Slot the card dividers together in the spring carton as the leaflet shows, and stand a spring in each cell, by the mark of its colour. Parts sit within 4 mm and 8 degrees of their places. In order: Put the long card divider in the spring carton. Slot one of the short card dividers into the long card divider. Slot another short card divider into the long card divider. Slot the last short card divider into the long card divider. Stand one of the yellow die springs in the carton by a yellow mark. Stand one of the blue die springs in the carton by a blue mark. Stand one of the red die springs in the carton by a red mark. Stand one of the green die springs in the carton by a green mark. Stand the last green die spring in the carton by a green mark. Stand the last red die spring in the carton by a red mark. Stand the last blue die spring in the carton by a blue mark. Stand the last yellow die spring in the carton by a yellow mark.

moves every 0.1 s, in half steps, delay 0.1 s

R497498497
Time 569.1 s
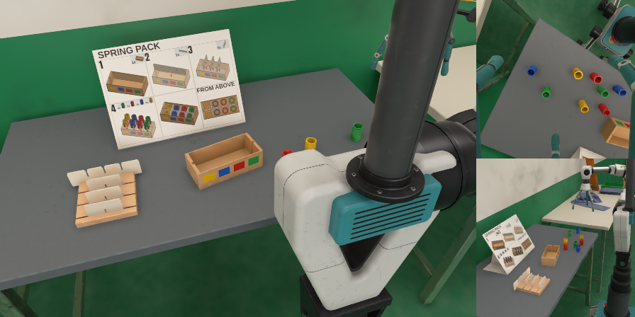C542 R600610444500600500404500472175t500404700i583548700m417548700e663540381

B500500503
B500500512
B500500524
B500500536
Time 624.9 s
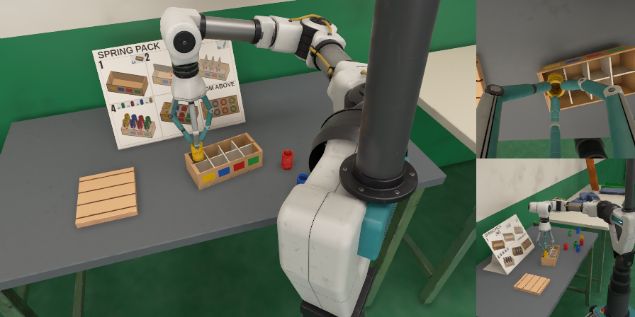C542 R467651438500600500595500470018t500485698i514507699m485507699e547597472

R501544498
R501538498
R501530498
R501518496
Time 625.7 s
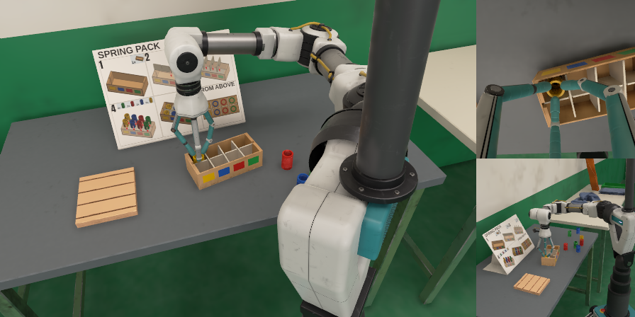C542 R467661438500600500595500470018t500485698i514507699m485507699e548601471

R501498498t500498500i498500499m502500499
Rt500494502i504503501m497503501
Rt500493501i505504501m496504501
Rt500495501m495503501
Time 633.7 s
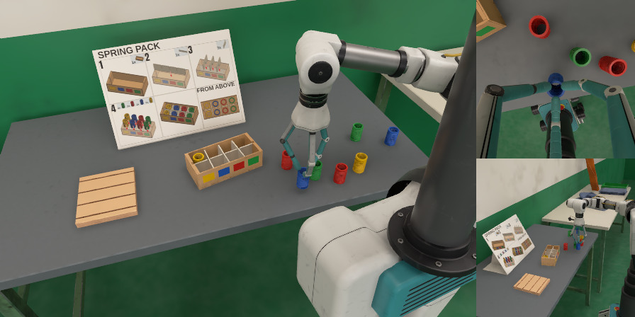C542 R536652416500600500589500454018t500486698i514509698m486508698e622598425

R432430526500486500500e443430522
R406458538500482500500e417448524
R394480546500478500500
R390494547500478500500
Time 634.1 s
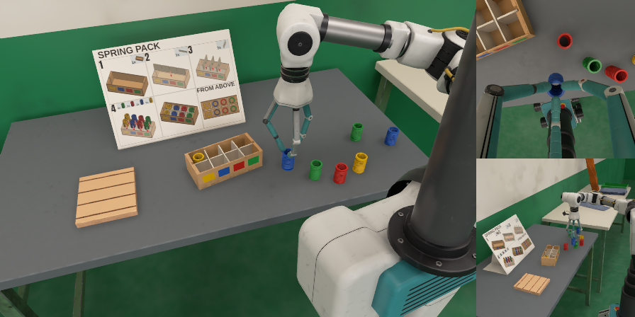C542 R522643423500600500593500463018t500486698i514509698m486508698e608588429

R390498548500476500500
R390498548502476501500
R390496547502476501500
R390496547502478501500
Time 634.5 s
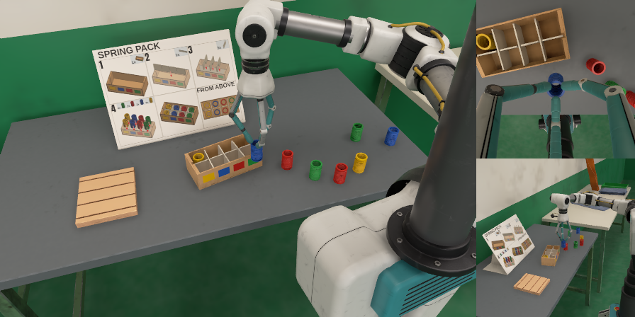C542 R502644432501600499597499478018t500486698i514509698m486508698e589587431

R390498547502478501500
R396500545502478501500
R407502540502480501500
R429506529502486501500
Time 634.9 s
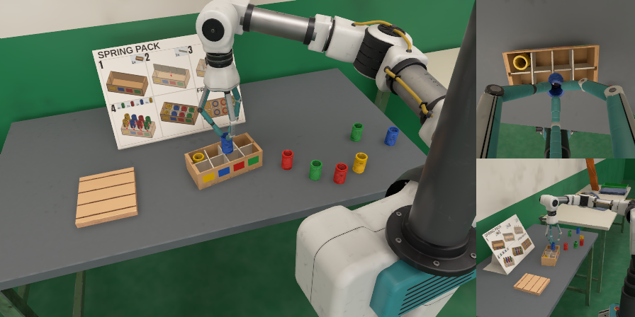C542 R483644440501600499600499491018t500486698i514509698m486508698e569585429

R453510519502490501500
R477508507
R490502502
R498498499
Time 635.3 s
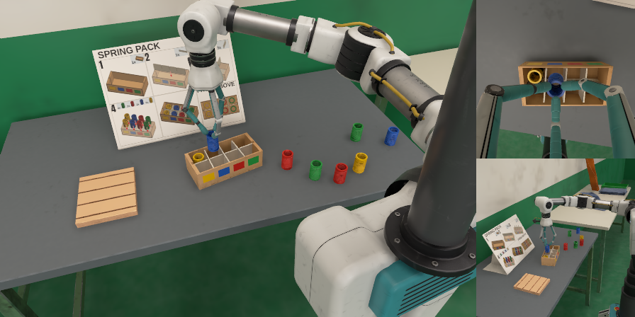C542 R477646443501600500600499495018t500486698i514509698m486508698e564586428

hold
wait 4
R501498498
hold
hold
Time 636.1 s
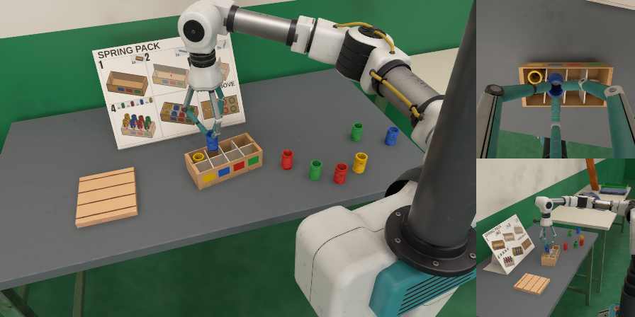C542 R477646443500600500600500495018t500486698i514509698m486508698e564586428

hold
R497500497
R495504497
R495510497
R495516497
